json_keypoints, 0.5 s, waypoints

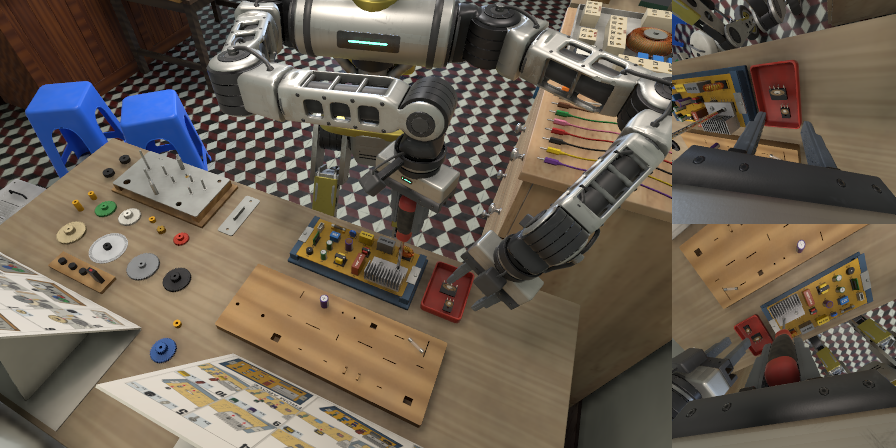R 405 126 171, 0 -1 -100, -45 -89 1, 29. L 441 248 50, -7 -34 -94, 52 79 -32, 50. Base. Camera 838 124 673, -61 -17 -77, -24 97 -2
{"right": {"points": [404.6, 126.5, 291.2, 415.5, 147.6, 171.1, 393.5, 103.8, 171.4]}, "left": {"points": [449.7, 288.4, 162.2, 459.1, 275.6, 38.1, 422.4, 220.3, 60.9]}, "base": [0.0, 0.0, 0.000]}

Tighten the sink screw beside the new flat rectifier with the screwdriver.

{"right": {"points": [404.7, 127.0, 296.7, 405.2, 137.5, 176.8, 403.9, 117.1, 176.7]}, "left": {"points": [449.5, 288.5, 162.3, 459.0, 275.6, 38.3, 422.3, 220.3, 61.1]}, "base": [0.1, 0.0, 0.000]}
